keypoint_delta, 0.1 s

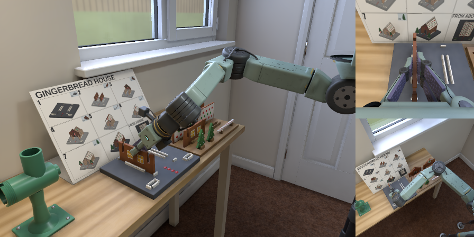R -127 393 693, -58 70 41, 58 0 81, 8. Base. Camera 475, 0 38 92, 100 0 0

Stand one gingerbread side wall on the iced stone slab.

R500501500489500485510500515
